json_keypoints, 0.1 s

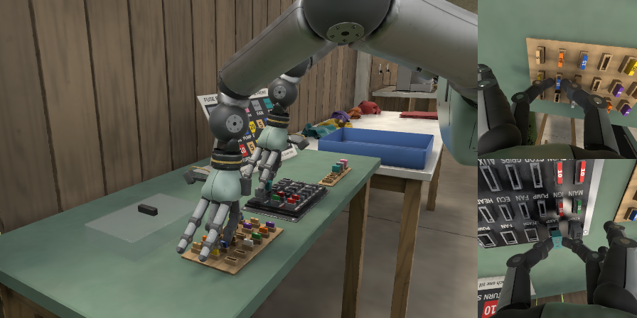R 538 53 65, 14 10 -99, 16 98 12, 9, tips 0 -14 144, 23 79 145, 0 13 146, -23 79 145. L 536 352 31, 2 12 -99, -17 -98 -12, 9, tips 0 14 145, 23 -101 131, 0 -13 147, -23 -96 135. Base. Camera 262 951 373, 36 -90 -26, -93 -37 -1
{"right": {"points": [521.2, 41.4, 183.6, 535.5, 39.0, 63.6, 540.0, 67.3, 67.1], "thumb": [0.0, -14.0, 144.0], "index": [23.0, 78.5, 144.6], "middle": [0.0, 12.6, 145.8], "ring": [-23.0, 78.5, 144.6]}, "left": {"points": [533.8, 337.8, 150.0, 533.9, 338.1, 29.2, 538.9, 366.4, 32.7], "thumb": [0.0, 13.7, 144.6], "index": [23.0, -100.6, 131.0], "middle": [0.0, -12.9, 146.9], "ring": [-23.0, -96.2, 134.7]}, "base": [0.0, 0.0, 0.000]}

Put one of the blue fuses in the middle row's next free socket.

{"right": {"points": [520.8, 41.2, 183.9, 535.8, 43.1, 64.4, 538.9, 62.7, 66.8], "thumb": [0.0, 7.9, 132.7], "index": [23.0, 78.2, 144.8], "middle": [0.0, -19.6, 126.5], "ring": [-23.0, 78.2, 144.8]}, "left": {"points": [533.1, 337.7, 149.6, 533.3, 337.8, 28.7, 538.3, 366.3, 32.2], "thumb": [0.0, 13.5, 144.7], "index": [23.0, -103.6, 128.9], "middle": [0.0, -12.8, 147.0], "ring": [-23.0, -100.6, 130.5]}}
